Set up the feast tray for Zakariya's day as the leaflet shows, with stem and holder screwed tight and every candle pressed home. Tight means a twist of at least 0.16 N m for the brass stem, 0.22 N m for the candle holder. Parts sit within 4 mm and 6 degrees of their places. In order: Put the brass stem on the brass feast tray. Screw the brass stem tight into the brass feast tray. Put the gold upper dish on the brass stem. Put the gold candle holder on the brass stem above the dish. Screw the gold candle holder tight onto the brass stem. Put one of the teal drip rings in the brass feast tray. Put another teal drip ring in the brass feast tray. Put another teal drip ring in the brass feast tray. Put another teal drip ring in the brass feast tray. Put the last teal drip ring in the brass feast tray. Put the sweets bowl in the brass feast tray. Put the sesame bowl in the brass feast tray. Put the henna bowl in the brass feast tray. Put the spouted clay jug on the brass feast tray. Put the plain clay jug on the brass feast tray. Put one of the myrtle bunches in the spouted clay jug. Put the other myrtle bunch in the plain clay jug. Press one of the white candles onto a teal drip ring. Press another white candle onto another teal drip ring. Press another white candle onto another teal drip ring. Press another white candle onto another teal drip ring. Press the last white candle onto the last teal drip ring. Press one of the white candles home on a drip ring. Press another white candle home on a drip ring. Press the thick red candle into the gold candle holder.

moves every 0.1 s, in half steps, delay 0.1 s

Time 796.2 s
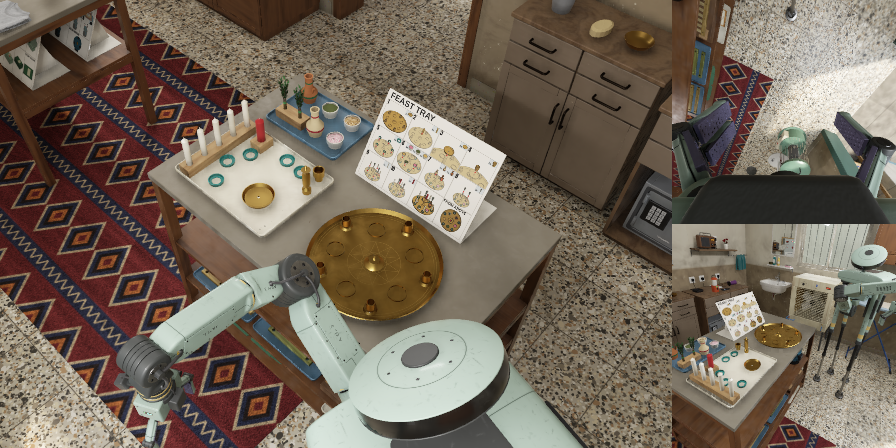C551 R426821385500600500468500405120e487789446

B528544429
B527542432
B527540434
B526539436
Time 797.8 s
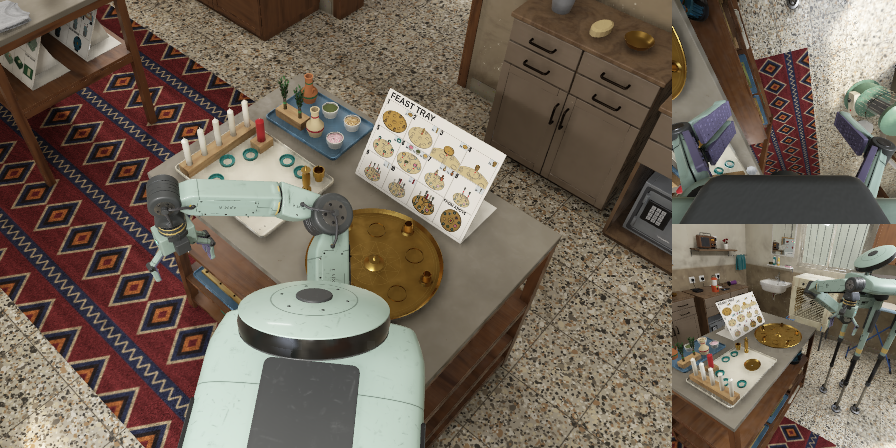C551 R422821477500600500417500444120e506789488

B505508487
B502504493
B501502497
B501502499
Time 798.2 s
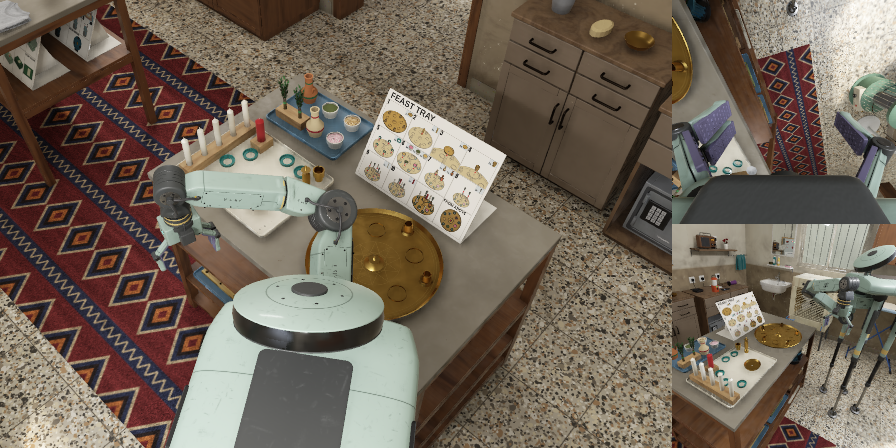C551 R423821483500600500415500448120e508789490

B501504498
B502507497
B504510495
B505513494
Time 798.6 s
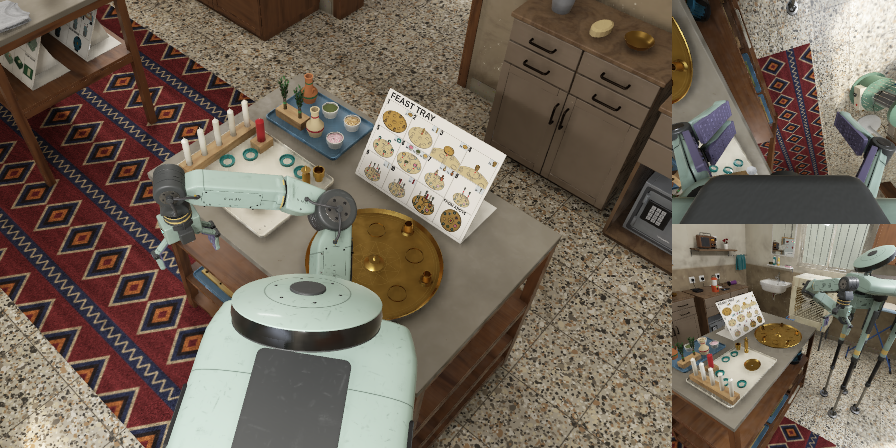C551 R423821484500600500415500448120e508789490

B506515493
B506518492
B507520490
B508522489
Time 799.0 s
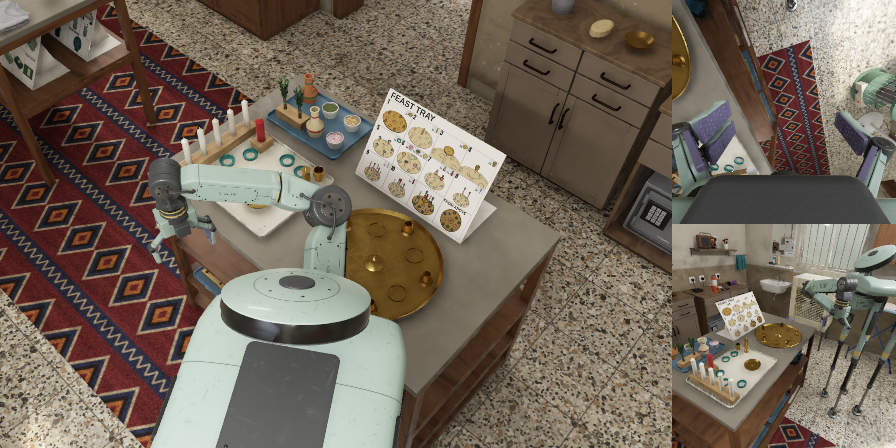C551 R420821488500600500413500450120e505789494

B509524488
B510527487
B511529486
B512530486
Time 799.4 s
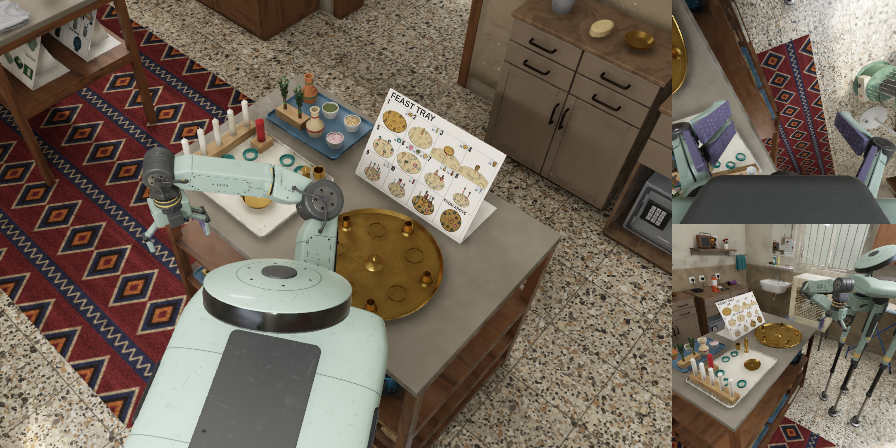C551 R415821497500600500412500453120e500789499

B513532484
B513534483
B514537482
B514539482
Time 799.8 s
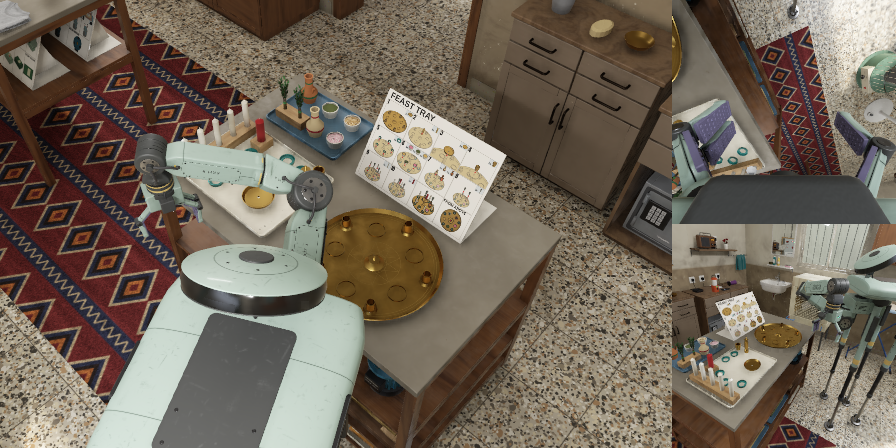C551 R409821508500600500410500457120e494789506

B515539481
B515540481
B516541480
B516542479
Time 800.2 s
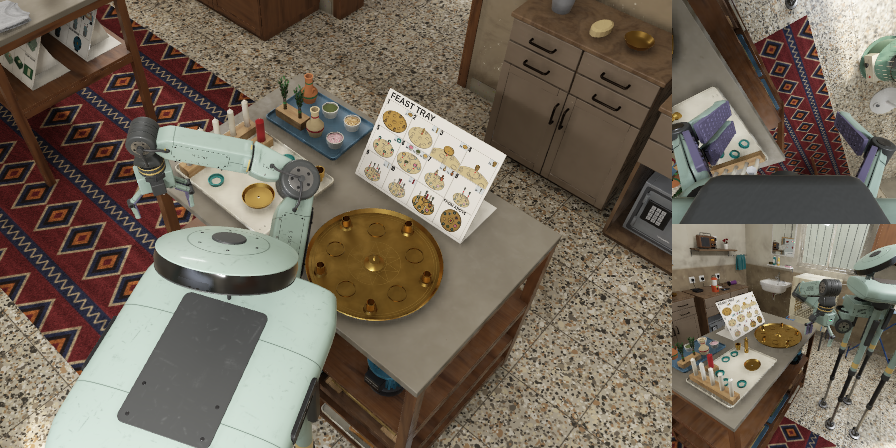C551 R402821521500600500407500462120e487789515

B517544479
B517544479
B518546478
B518545478
